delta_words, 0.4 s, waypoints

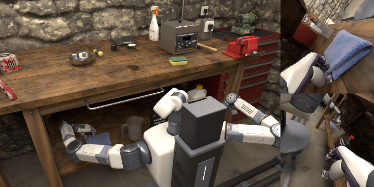R 454 856 1055, 1 100 1, -100 1 9, 30, tips 15 24 125, 21 70 126, 4 69 125, -13 70 121, -28 72 109. L -392 1033 1160, 13 95 29, -93 22 -30, 24, tips 15 -30 123, 21 -68 125, 4 -70 125, -13 -66 122, -27 -68 110. Base. Camera 1477, -1 50 87, 100 2 0

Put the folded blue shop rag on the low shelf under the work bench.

R right 0 tipaway 1 close 1t500500500i500501500m500500500r500501500l500500500 L right 5 away 2 tipaway 1 tipright 3 close 21t502486496i500510498m500506499r500503500l500502500 B500500499
